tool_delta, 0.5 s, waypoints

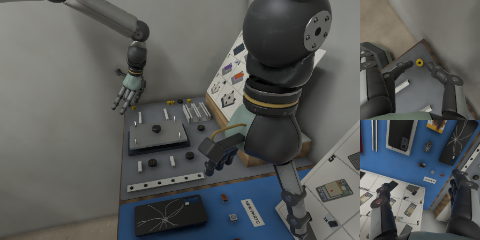R 99 271 226, 0 100 0, -57 0 82, 126, tips 0 -75 145, 23 74 147, 0 74 147, -23 74 147. L -233 427 861, -26 96 14, 49 0 87, 28, tips 0 23 144, 23 -98 133, 0 -22 147, -23 -100 131. Base. Camera 464, -3 53 85, 100 5 0

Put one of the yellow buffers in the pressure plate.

R500500500t500500500i500500500m500500500r500500500 L492499516499500501496t500498500i500495495m500504500r500498498 B500500500
